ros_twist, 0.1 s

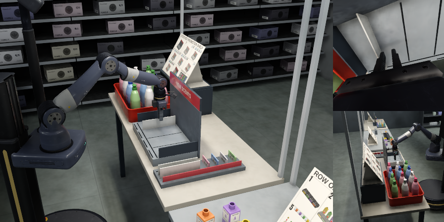R 551 353 908, 0 0 -100, 39 -92 0, 20. Base. Camera 743 -1438 1799, -8 90 -43, 100 8 -1

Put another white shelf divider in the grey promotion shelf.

twist: {linear: {x: 0.078, y: -0.231, z: -0.001}, angular: {x: 0.00, y: 0.00, z: 0.00}}
gripper: {position: 0.020}
cmd_vel: {linear: {x: 0.000, y: 0.000}, angular: {z: 0.00}}
